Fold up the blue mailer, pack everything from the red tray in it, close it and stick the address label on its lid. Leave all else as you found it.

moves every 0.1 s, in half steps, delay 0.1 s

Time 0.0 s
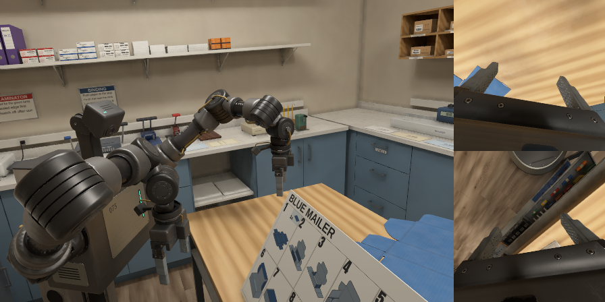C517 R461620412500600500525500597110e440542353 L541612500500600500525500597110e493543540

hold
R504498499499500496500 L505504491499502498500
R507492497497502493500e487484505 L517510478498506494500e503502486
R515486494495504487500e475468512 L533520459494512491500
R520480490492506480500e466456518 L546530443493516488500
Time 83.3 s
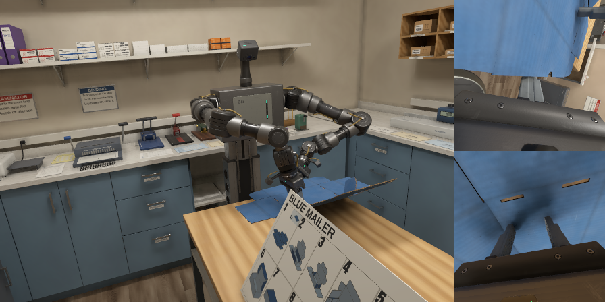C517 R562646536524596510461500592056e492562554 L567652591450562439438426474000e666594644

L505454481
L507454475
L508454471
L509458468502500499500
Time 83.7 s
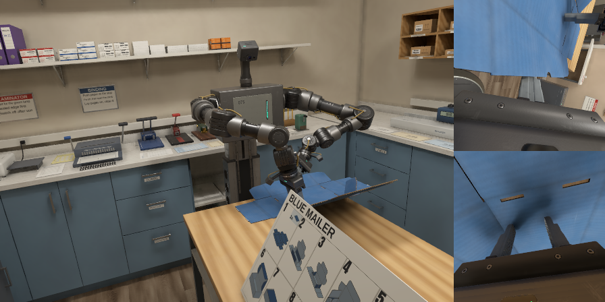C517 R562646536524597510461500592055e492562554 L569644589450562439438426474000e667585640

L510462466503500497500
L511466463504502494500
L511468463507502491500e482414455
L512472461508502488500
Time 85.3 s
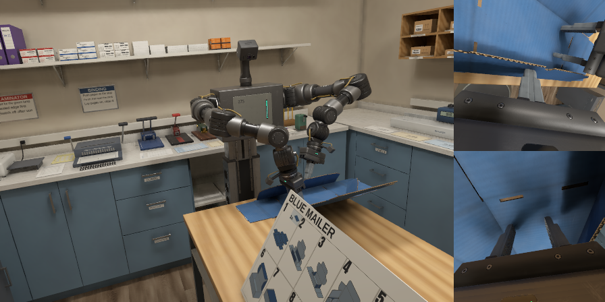C517 R562646536524596510462500592055e492562554 L578633564468587462418455466000e650544615

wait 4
L503500497
L501496502
L498494512
L495490524498498501500
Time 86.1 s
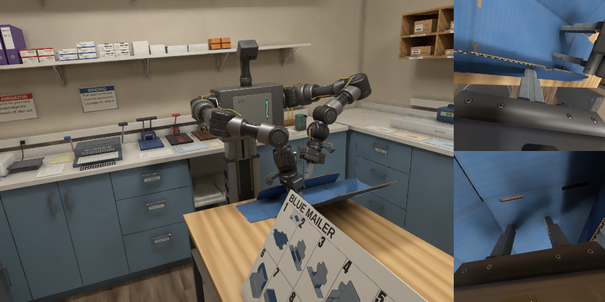C517 R562646536524596510462500592055e492562554 L578633564468587462418455466000e650543615

L492490533496498501500
L490492541495498504500
L490496541496500506500
L489502543496500506500
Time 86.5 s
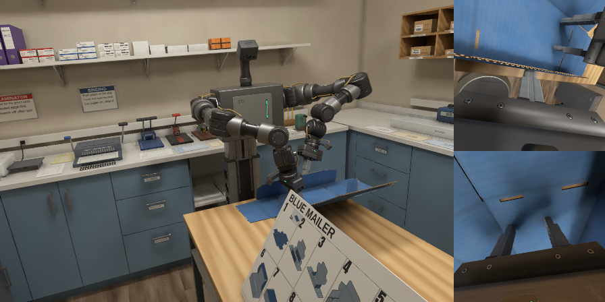C517 R562646536524596510462500592055e492562554 L577631570468585459419453466000e652543616

L489508543496498506500
L491514542495498504500
L494518539495498504500
L498518531495500504500e513524510
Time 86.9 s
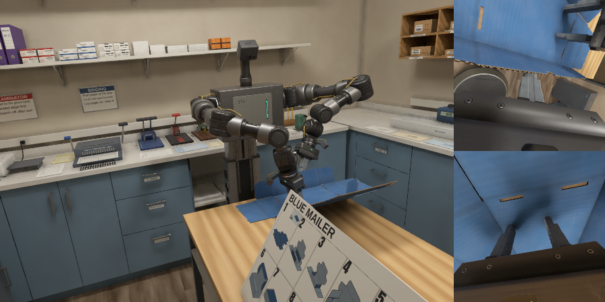C517 R562646536524596510462500592055e492562554 L575632578465583456421449467000e655546619

L498514522497500503500
L501508513499500503500
hold
hold
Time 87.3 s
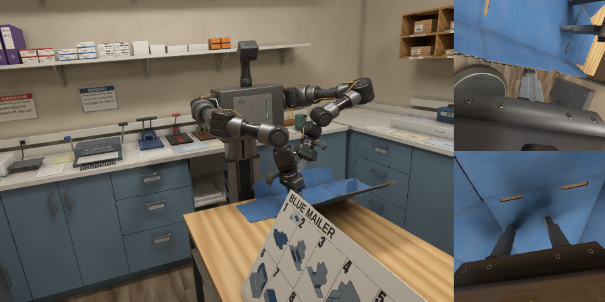C517 R562646536524596510462500592055e492562554 L574635583463581454422446468000e657550621

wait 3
L499502498
hold
hold
L501500497
hold
hold
L501502491500502500500
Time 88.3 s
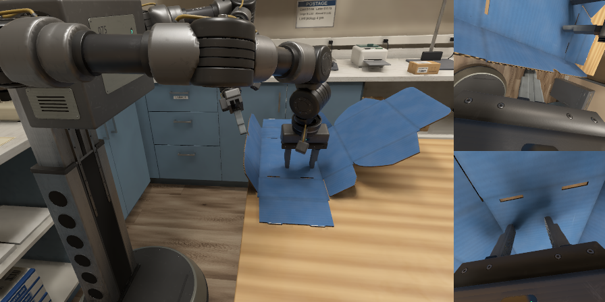C528 R546602422502596526400500508055e497518368 L509590455524581446494446416000e513506545

L517500493500506500500
L526496488502506501500
L533488486504506501500
L537484485506504502500
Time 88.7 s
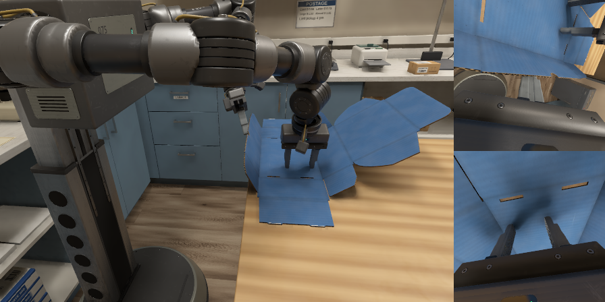C528 R546602422502596526400500508055e497518368 L513590453522581446491447416000e513506546

L539484483506502502500
L540484484506502502500
L542490486507504504500
L543496490506504505500
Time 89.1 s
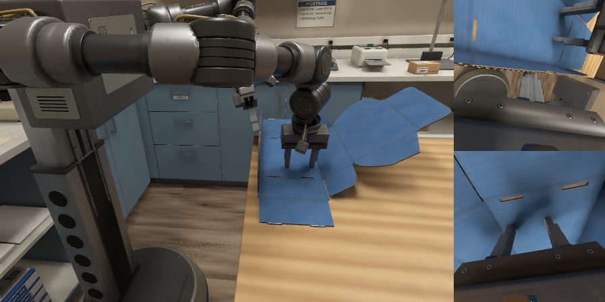C528 R546602422502596526400500508055e497518368 L520587450519584449490450414000e514502542

L543502493505504507500
L535504496505504507500
L528504498
L517502499502500501500
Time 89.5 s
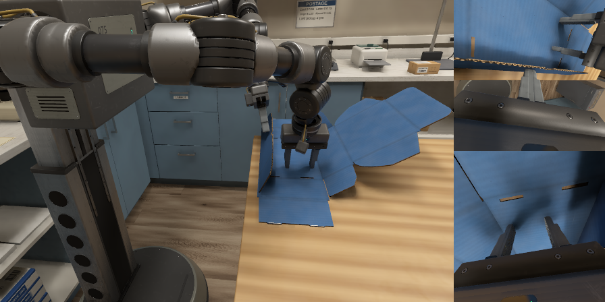C528 R546602422502596526400500508056e497518368 L527587449513587452490453413000e515500539

hold
hold
R497510497499498502460
R497510497499498502460
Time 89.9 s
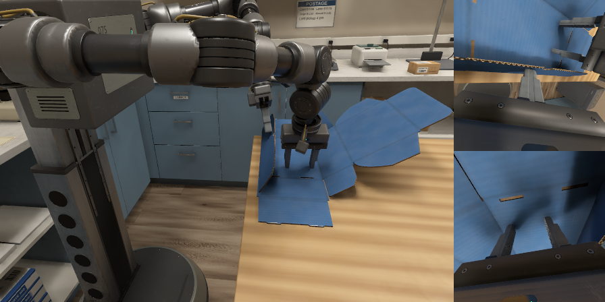C528 R546602422502596526400500508055e497518368 L528587449513587452490453412000e515500538

R497510497500500500460
R498510499500500500471 L503502500
hold
hold
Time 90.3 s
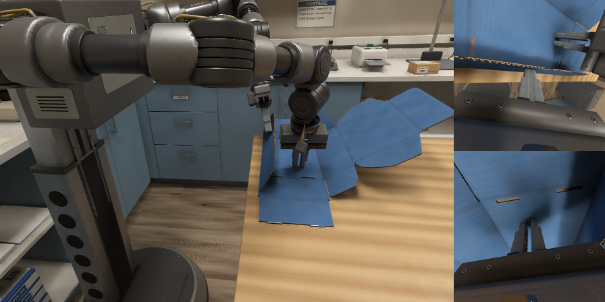C528 R545602422502596526400500508004e497518367 L528587449514587452490453412000e515500539

hold
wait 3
Le501494496
L506504500502500501500
L511506499502502501500
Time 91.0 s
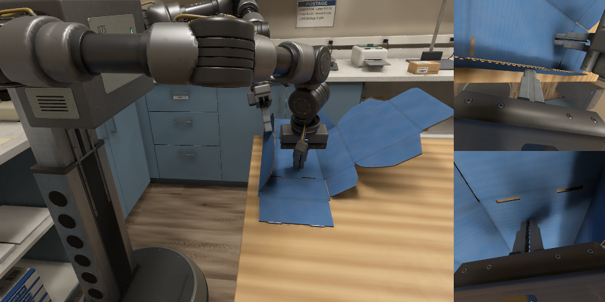C528 R545602422502597526400500508004e497518367 L528587449513587452490453412000e515500538

L517510499503502503500
L521514497503502505500
L523516498503502505500
L523516498505502504500
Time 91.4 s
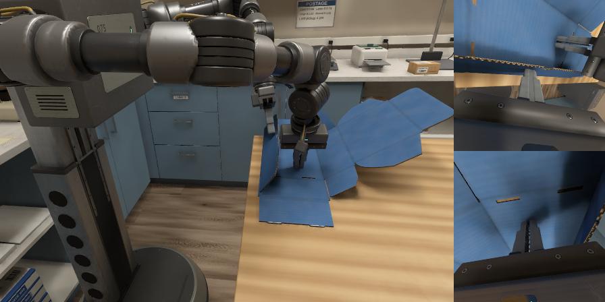C528 R545602422502597526400500508004e497517367 L531589449511588453490454412000e515500537

L521516500505502504500
L521516500505502504500
L520518499505502504500
L520522499505502504500
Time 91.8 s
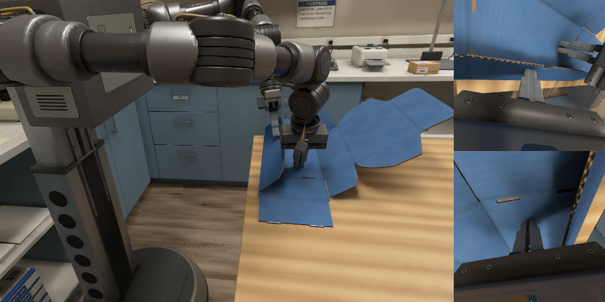C528 R545602422502597526400500508004e497517367 L534591448507589455490456411000e516501534

L521526497
L521530497503502503500
L521536497503502503500
L523540498505500504500
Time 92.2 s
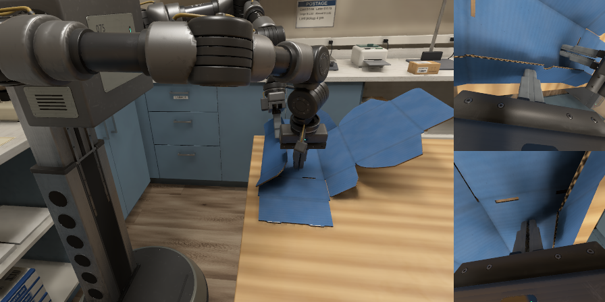C528 R545602422503597526400501508003e497518367 L536593448504590456489457410000e517502532

L521542497
L521542497
L518540497504500501500
hold
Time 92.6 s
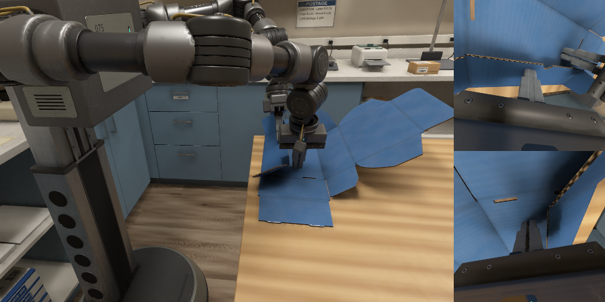C528 R544602422503597526400501507003e497518367 L537594448503590457489457410000e517504530

hold
hold
hold
hold
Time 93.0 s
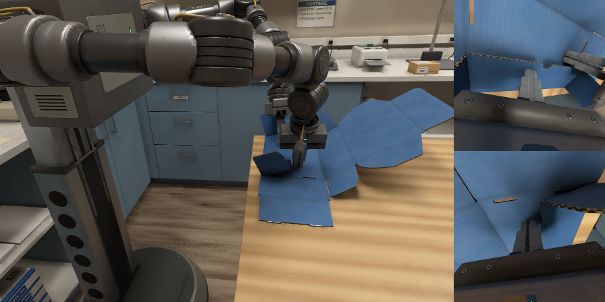C528 R545602422502597526400500507004e497518367 L538597448503591458489458410000e518505529

hold
hold
hold
L506514500
L503508500500498500500
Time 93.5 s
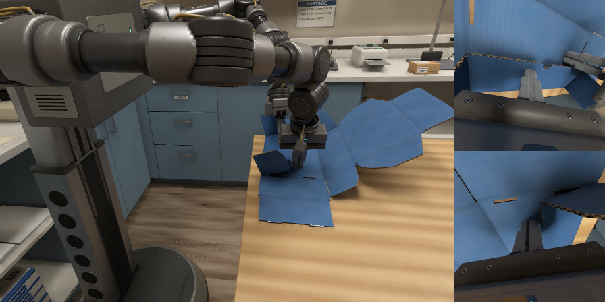C528 R545602422502597526400500507004e497518367 L538597448503591458489459410000e518505529

L498500499498498499500
L492488501498498496500
L485476503497498495500
L476470503495496496500
